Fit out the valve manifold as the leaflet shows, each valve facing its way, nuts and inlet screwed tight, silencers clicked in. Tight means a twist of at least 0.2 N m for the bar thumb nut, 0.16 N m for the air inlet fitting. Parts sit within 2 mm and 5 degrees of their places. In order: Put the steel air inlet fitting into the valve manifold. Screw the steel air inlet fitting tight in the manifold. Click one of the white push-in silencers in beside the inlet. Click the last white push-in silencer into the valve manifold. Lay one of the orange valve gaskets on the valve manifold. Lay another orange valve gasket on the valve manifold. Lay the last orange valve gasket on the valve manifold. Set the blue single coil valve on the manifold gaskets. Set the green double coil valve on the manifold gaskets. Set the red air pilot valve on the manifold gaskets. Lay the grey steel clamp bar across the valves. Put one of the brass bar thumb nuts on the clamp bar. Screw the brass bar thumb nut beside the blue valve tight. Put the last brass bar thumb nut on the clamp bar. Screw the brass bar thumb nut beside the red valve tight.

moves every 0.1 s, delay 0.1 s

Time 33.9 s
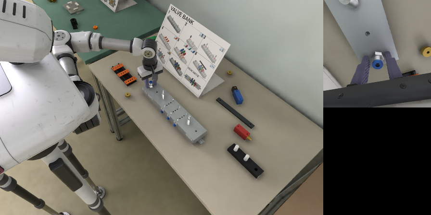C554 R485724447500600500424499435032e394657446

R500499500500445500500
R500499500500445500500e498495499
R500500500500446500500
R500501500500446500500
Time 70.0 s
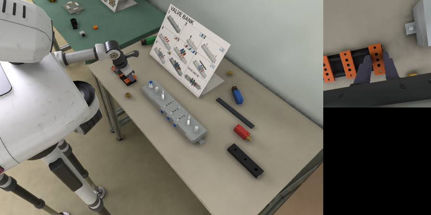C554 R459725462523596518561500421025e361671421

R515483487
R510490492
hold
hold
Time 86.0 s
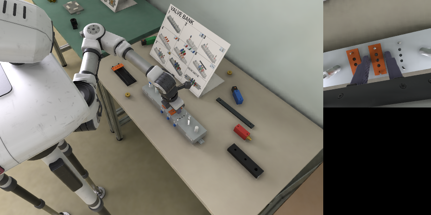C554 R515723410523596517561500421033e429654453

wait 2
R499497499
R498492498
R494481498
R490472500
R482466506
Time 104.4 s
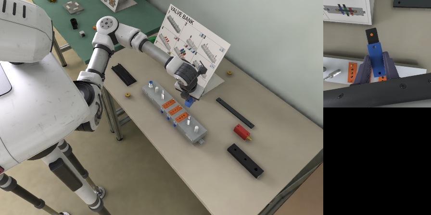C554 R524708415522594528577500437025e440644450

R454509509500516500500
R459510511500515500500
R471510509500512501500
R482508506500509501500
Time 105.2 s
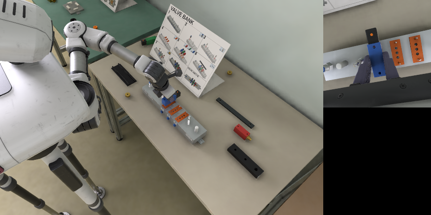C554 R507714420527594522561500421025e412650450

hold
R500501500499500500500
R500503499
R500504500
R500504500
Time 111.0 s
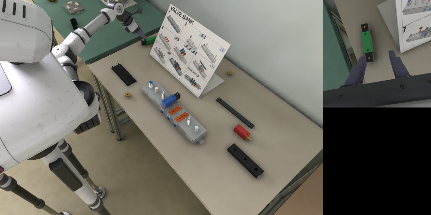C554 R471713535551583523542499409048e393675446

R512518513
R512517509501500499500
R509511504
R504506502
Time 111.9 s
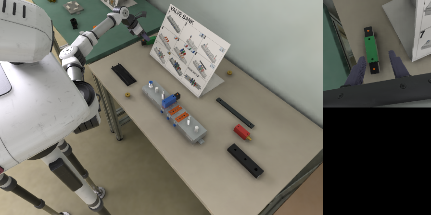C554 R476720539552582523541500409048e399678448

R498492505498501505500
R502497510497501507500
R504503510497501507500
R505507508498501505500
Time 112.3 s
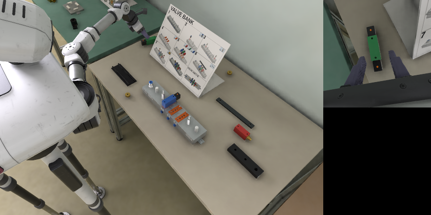C554 R476717542545587519540499408048e408673451

R504506505
R502504503500500501500
R501502501
hold
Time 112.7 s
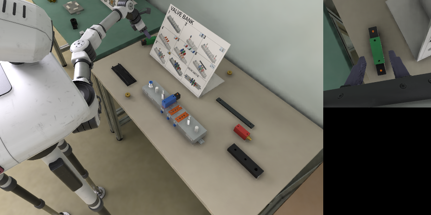C554 R477720544543589518539500408048e412673452

hold
hold
R503508501
R506515503
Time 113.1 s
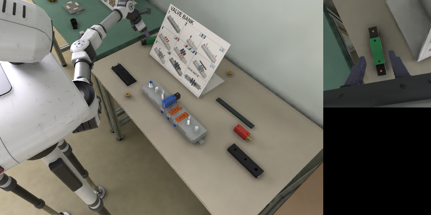C554 R477720544543589518540500408048e412673452

R508517503
R507514503
R506512502
R506511502
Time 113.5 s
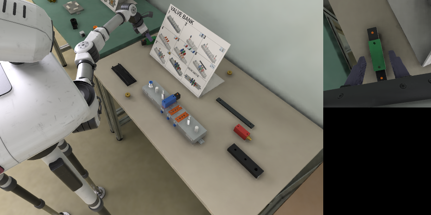C554 R480727545543589518539500408048e416676453

R503507502
hold
R500500500
R500500500500500500460
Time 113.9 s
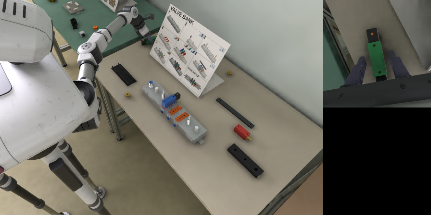C554 R481729545543589518539500408048e418677453

R500500500500500500460
R500499500500500500460
hold
R500500500
R500500500500500500463
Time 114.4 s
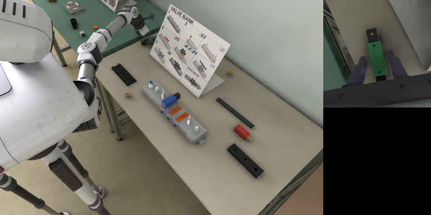C554 R481729545543589518540500408026e418677453

hold
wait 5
R500497500
R500493500
R500485500
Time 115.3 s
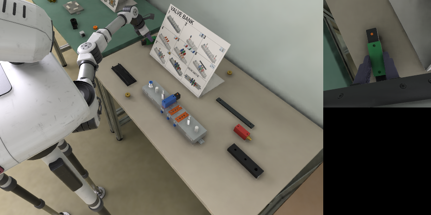C554 R481728545542589518540500408025e418676453

R500480499
R499477499
R499479499
R499486499
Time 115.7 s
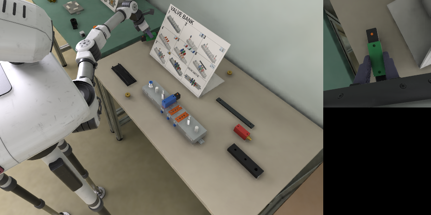C554 R481719545542589518540500408025e417672453

hold
hold
hold
R498487499
R495473497500499500500
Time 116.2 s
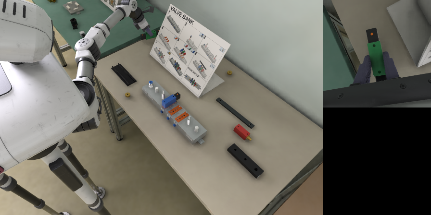C554 R481718545542589518540500408025e416670453

R490459493
R487453487500499500500
R483452480500498500500
R481456472500498500500
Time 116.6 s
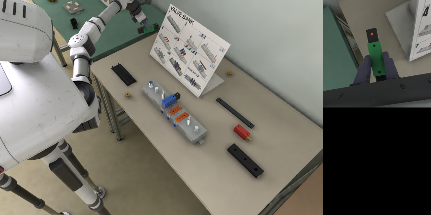C554 R477701541542589519541500409025e407662451

R481465462500498500500
R484474455500498499500e453494481
R489483449499497499500e456497479
R495490446499497500500e461500479
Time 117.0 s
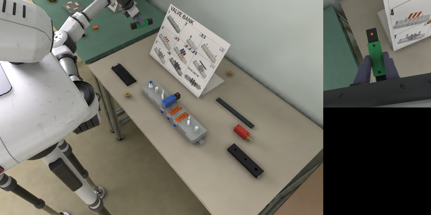C554 R469687525542588522545501411025e387658443

R501496444499498500500e468499481
R506499444499498500500
R510503445499498500500
R514504446499498500500
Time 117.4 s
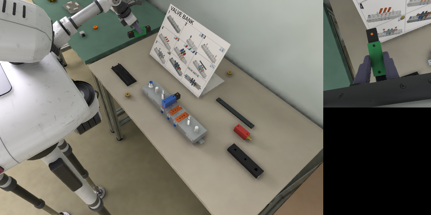C554 R470685501540589523548501413025e375657435

R516505446499497499500
R518506447
R520507448500498500500
R522507448500498500500
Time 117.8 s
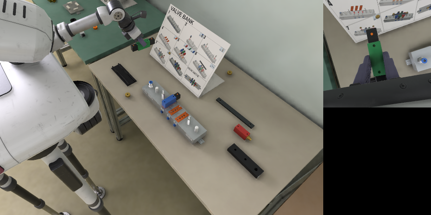C554 R477688479540588524552500414025e372655431

R524507449499498500500
R524507450499498500500
R525508450500498500500
R526509451500498499500
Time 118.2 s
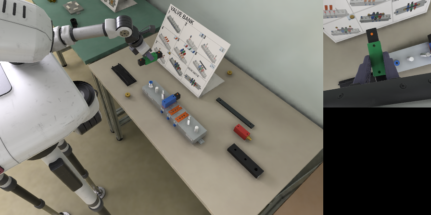C554 R487691457539589526555500416025e376650434

R526509451e527491515
R527509452500498500500
R527510453500498500500
R527512453500498500500
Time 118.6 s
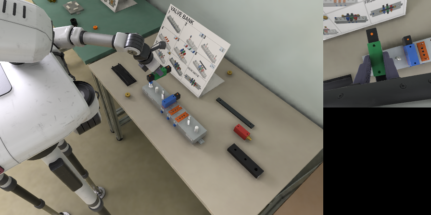C554 R499695437538588527557501418025e390644441

R527515454499498500500
R526517456499498499500
R523522461500498499500
R519526467500498500500
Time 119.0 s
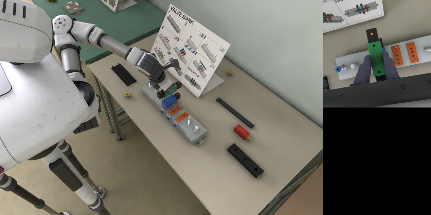C554 R510702418538588528560500420025e413639448

R512526479
R506522490
R501514497
R500506499
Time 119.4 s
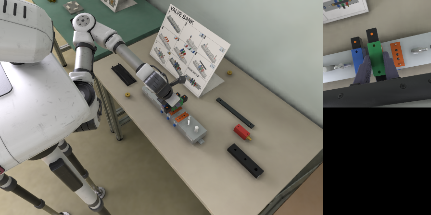C554 R514713410537589528561500421025e425642450

hold
hold
hold
R500500500501499499500
R500502500
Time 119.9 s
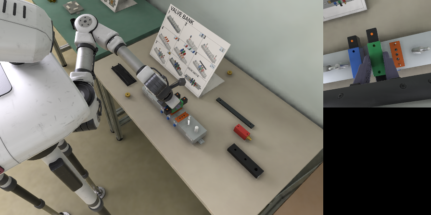C554 R514713410537589528561500421025e425642450

R499503500
R499503500
R500504500
R500504500
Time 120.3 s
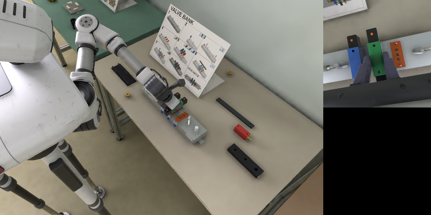C554 R514715410537588529562500421025e426643450

hold
hold
hold
R500501499
R500503499
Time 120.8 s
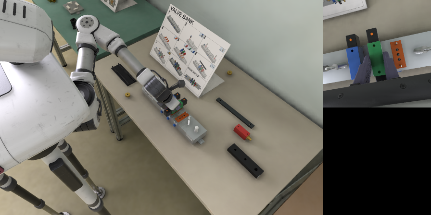C554 R514716410537588529562500421025e426643450

R500503500
R500502500
R500501500
hold
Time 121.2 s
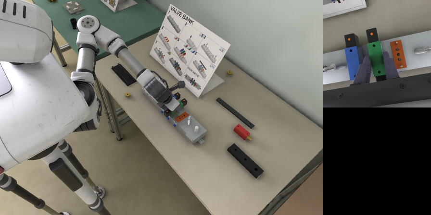C554 R514717410537588529561500421025e426644451

hold
R500501500500500500515
R500501500500500500506
hold
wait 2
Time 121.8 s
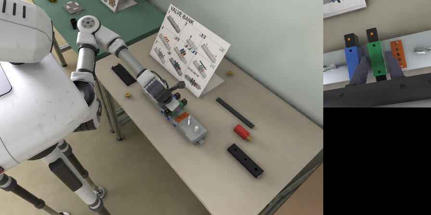C554 R514717410537588529561500421033e426644451

hold
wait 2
R500497500
R500493500
R500490500
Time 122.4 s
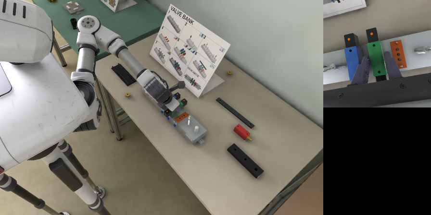C554 R514717410537588529561500421031e426643450

R501488499
R507486497496494499500
R516485494491488498500
R530487489487482497500
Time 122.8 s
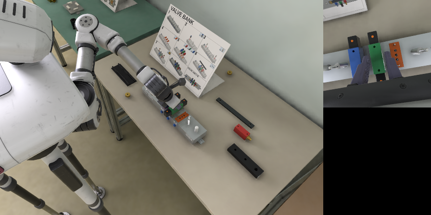C554 R516711409537589528566496425031e428642450

R541490485485478497517
R547493483485476497500
R548496482485476498500
R548499482486476500500
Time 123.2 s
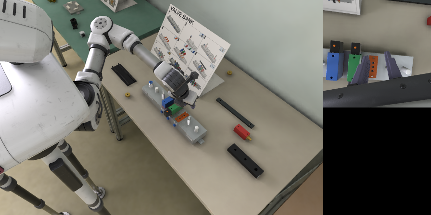C554 R536707402532593518588479457044e449645449

R548501482487476501500
R548502483489476502500
R547503484491476503500
R547504483492475505500
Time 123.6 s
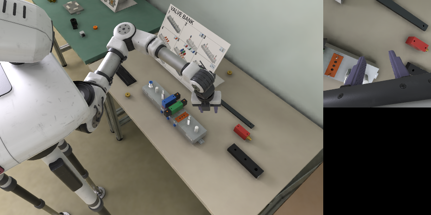C554 R554708395524596513597477490048e471649442

R547505483494474506500
R546507484495474507500
R545509485497474508500
R542512487498474509500
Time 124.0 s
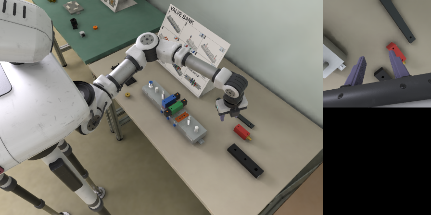C554 R574711389509599511595488529048e493652426

R537514488500475509500
R525515492500480507500
R514515496501486504500
R506511500501492501500
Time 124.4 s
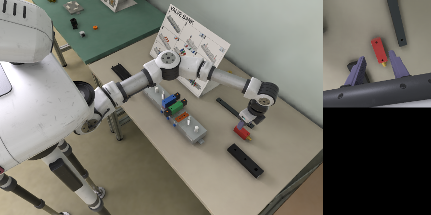C554 R587717384493599510581500559048e507657409

R502505500
hold
R500500501500500500500
hold
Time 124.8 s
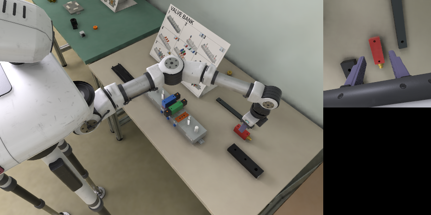C554 R588719384492599511578500562048e508658409

hold
R500509500
R499518501
R499520501
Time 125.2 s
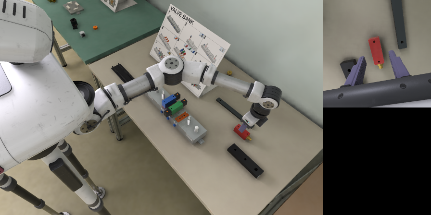C554 R588722384492599510578500562048e508659409

R499515501
R499513501
R499513502
R499509501
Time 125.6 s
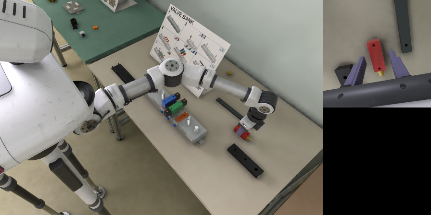C554 R588728385492599510578500562048e508662410

hold
hold
R500499500500500500460
R500500500500500500460
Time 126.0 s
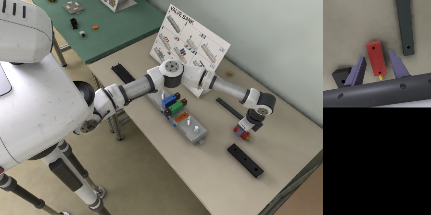C554 R587730385492599510578500562046e508663410

R500500500500500500460
R500500500500500500461
hold
hold
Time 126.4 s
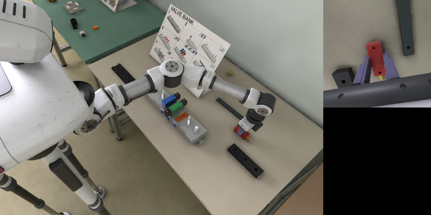C554 R587730385492599511578500562025e508663410

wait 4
R500496500
R500492501500501500500
R497488504500505500500
R492485509500511500500
R484483516500516500500
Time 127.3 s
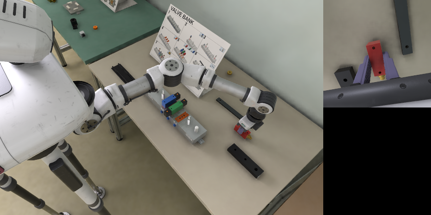C554 R586725386493599511583500556025e506660412

R478484520500518500500
R477486519500517501500
R481489515500513501500
R489494508500508501500
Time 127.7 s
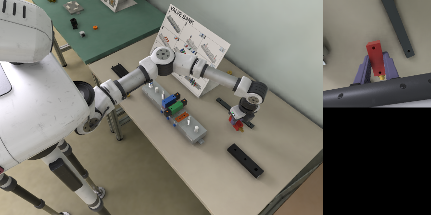C554 R578720393495599512593500536025e497655423

R496498503
hold
hold
R491495506500505500500
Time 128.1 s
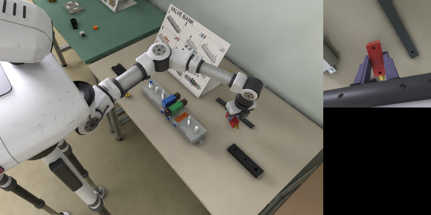C554 R576719395495599512595501532025e496655424

R481489513500512499500
R471483518499518499500
R464480520499522500500e464491529
R460479519500524501500
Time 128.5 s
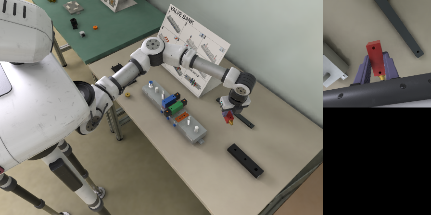C554 R565713402499599512600500508025e484651434

R458479517500525501500
R457480513500525501500
R456482509500525501500
R456486504500526501500
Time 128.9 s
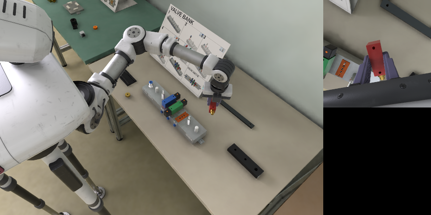C554 R549705407503599512597500476025e466647444

R457491500500526500500
R459499495500526500500
R461506490500525501500
R467516486499523501500
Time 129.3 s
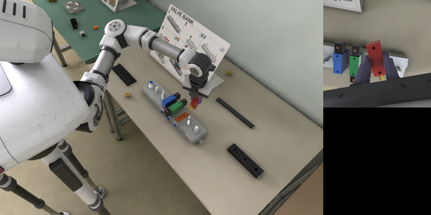C554 R531703406508599511581500442025e449647450

R475524485499521501500e485520507
R485525489500515501500
R493521494500509500500
R497513497500504500500
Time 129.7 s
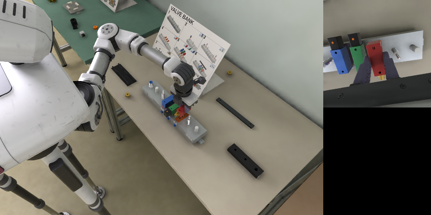C554 R522712401509599508563500423025e445654452

R499506499
hold
hold
hold
